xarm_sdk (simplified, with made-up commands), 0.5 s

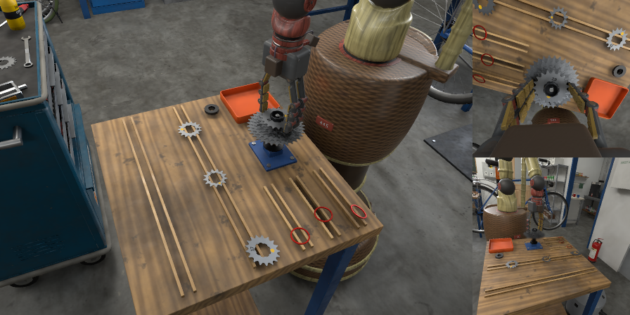R 440 -7 133, 0 0 -100, -3 -100 0, 79. Base. Camera 1000 391 668, -51 -48 -71, -71 71 3
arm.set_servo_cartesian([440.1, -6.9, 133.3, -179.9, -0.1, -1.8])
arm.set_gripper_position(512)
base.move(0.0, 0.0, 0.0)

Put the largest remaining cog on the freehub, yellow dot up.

arm.set_servo_cartesian([440.2, -6.4, 130.7, -179.8, -0.1, -1.8])
arm.set_gripper_position(603)
base.move(0.2, 0.0, 0.0)
